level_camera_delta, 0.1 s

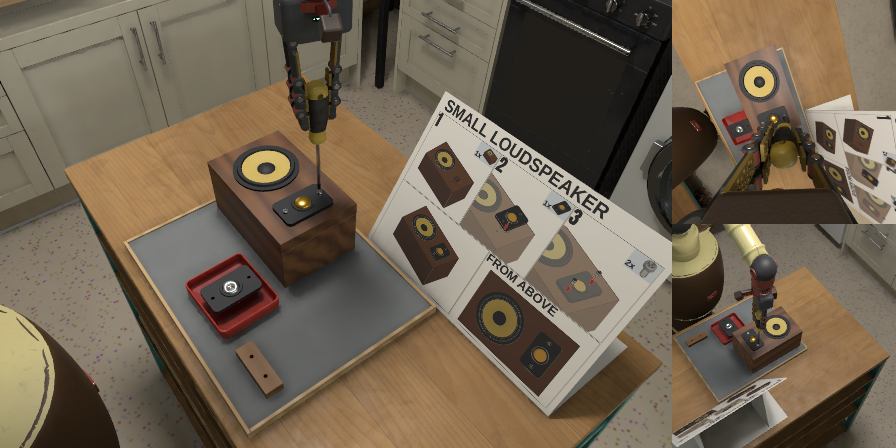R -30 499 682, 0 100 -1, 94 0 33, 31. Camera 803, 0 74 67, 100 0 0

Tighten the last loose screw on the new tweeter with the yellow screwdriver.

R498500498501441500491
